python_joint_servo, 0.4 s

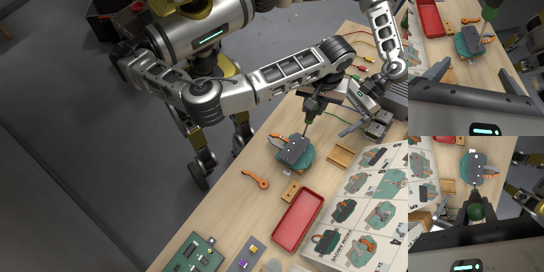R joints 100 -12 -90 67 -77 92 -48, 392 141 227, -4 0 -100, -78 -62 3, 29. L joints 80 67 -99 92 -42 66 -94, 410 227 118, -13 -75 -65, -99 17 0, 110. Torso joints 466. Base. Camera 661 -258 881, -49 14 -86, 50 85 -15
right.servo_j([1.753, -0.218, -1.569, 1.171, -1.351, 1.613, -0.845])
right.gripper.move(0.029)
left.servo_j([1.394, 1.162, -1.726, 1.606, -0.728, 1.152, -1.634])
left.gripper.move(0.110)
torso.move(0.466)
base.move(0.000, 0.000, 0.000)

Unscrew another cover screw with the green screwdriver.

right.servo_j([1.724, -0.232, -1.547, 1.168, -1.408, 1.657, -1.733])
right.gripper.move(0.000)
left.servo_j([1.395, 1.160, -1.726, 1.603, -0.727, 1.154, -1.634])
